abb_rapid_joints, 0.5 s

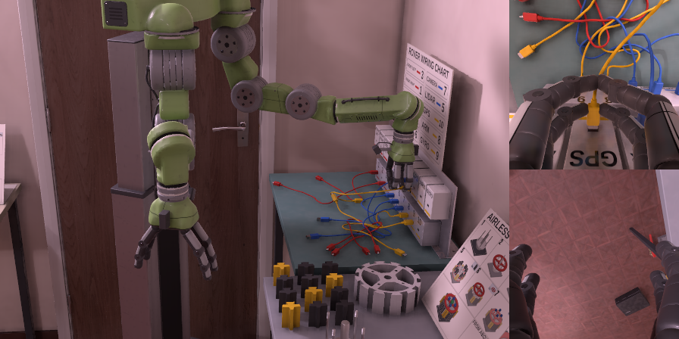R joints 63 4 78 36 106 164 39, 297 -618 265, 0 0 -100, 100 7 0, 126, tips 18 -74 147, 18 74 147, -18 74 147, -18 -74 147. L joints 2 20 55 24 43 -125 -22, 614 217 156, -2 1 -100, -44 90 1, 0, tips 18 7 143, 18 -2 141, -18 -13 145, -18 13 145. Torso joints 815. Base. Camera 847 -1629 918, -33 87 -37, 93 36 1
T_ROB_R: MoveAbsJ [63.0,4.4,77.6,35.9,106.1,163.7,39.0], vmax, fine, tool0;
T_ROB_R: g_MoveTo 126.1;
T_ROB_R: Set_thumb [18.4,-73.8,146.7];
T_ROB_R: Set_index [18.4,73.7,146.7];
T_ROB_R: Set_middle [-18.4,73.7,146.7];
T_ROB_R: Set_ring [-18.4,-73.7,146.7];
T_ROB_L: MoveAbsJ [2.1,19.9,55.4,23.9,43.4,-124.7,-22.1], vmax, fine, tool0;
T_ROB_L: g_MoveTo 0.0;
T_ROB_L: Set_thumb [18.4,7.3,142.6];
T_ROB_L: Set_index [18.4,-1.6,140.8];
T_ROB_L: Set_middle [-18.4,-12.5,144.9];
T_ROB_L: Set_ring [-18.4,12.6,145.2];
Set_torso [815.3];
Set_base [0.0,0.0,0.0];

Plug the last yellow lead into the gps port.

T_ROB_R: MoveAbsJ [62.9,4.5,77.6,35.9,106.0,163.7,39.1], vmax, fine, tool0;
T_ROB_L: MoveAbsJ [2.3,21.9,53.6,23.3,42.9,-123.9,-22.7], vmax, fine, tool0;
T_ROB_L: Set_thumb [18.4,-12.3,131.1];
T_ROB_L: Set_index [18.4,23.7,123.1];
T_ROB_L: Set_middle [-18.4,26.8,119.5];
T_ROB_L: Set_ring [-18.4,-27.0,119.6];
Set_base [0.2,0.1,0.0];
